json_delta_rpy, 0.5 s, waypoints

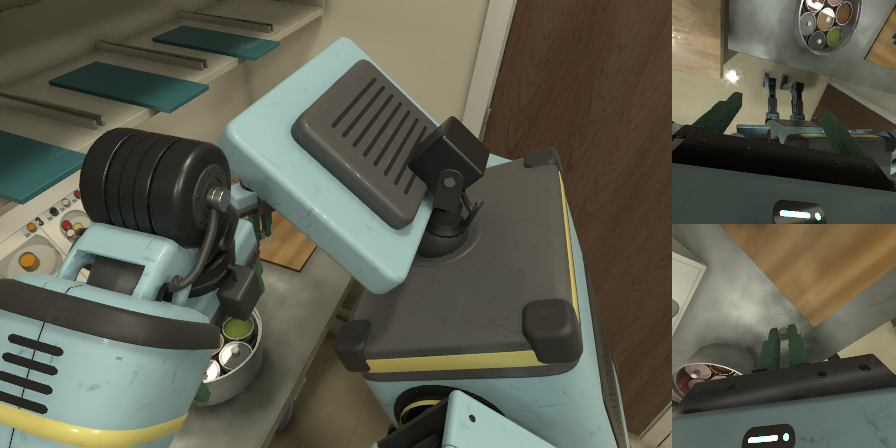R 479 -188 970, 0 -1 -100, -57 -82 1, 13. L 309 218 1206, 0 -21 -98, -2 -98 21, 110. Base. Camera 129 464 1582, 22 -75 -63, -95 -31 4

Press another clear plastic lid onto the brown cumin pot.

{"right": {"position": {"x": 21.9, "y": 167.1, "z": -0.5}, "rotation": {"roll": 0.3, "pitch": -0.3, "yaw": 0.0}, "grip": 0.06}, "left": {"position": {"x": -0.4, "y": 0.1, "z": 0.3}, "rotation": {"roll": -0.1, "pitch": 0.0, "yaw": 0.0}}, "base": {"forward": -0.1, "left": -0.1, "turn_left": 0.0}}
